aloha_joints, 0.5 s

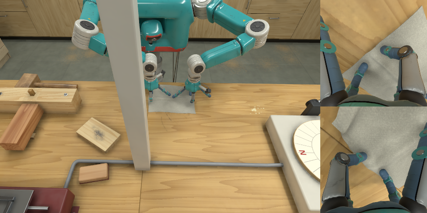R joints 95 18 -99 93 93 -64 91, 374 14 862, 0 0 -100, 100 3 0, 37, tips 0 -25 123, 95 0 110, 0 26 123, -93 0 111. L joints 74 59 -87 119 -102 72 78, 380 223 862, 1 1 -100, 100 4 1, 37, tips 0 25 122, 95 0 110, 0 -25 122, -92 0 112. Torso joints 455. Camera 1118 84 1642, -65 -2 -76, -3 100 0
[1.288, 1.037, -1.522, 2.070, -1.778, 1.256, 1.365, 0.29, 0.000, 0.025, 0.122, 0.095, 0.000, 0.110, 0.000, -0.025, 0.122, -0.092, 0.000, 0.112, 1.658, 0.315, -1.724, 1.632, 1.615, -1.115, 1.591, 0.30, 0.000, -0.025, 0.123, 0.095, 0.000, 0.110, 0.000, 0.026, 0.123, -0.093, 0.000, 0.111, 0.455]

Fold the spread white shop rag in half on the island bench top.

[1.282, 1.033, -1.527, 2.065, -1.783, 1.251, 1.363, 0.15, 0.000, 0.018, 0.120, 0.088, 0.000, 0.116, 0.000, -0.015, 0.120, -0.088, 0.000, 0.115, 1.653, 0.312, -1.727, 1.627, 1.615, -1.114, 1.589, 0.28, 0.000, -0.023, 0.124, 0.097, 0.000, 0.109, 0.000, 0.023, 0.124, -0.096, 0.000, 0.109, 0.455]
